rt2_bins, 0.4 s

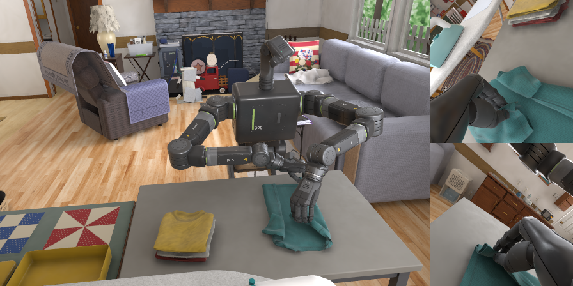R 390 83 842, 3 41 -91, 8 91 41, 0, tips 14 39 125, 22 52 126, 4 51 126, -12 47 122, -28 49 109. L 608 -6 846, -1 0 -100, -72 69 1, 0, tips 14 -38 125, 20 -53 126, 3 -52 127, -13 -47 122, -28 -49 109. Base. Camera 1477 -327 1547, -90 6 -42, 8 100 -4

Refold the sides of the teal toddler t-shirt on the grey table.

0 127 117 119 139 127 128 255 128 128 128 128 128 128 128 128 128 128 128 128 128 128 128 131 115 116 128 128 146 255 128 128 128 128 128 128 128 128 128 128 128 128 128 128 128 128 128 128
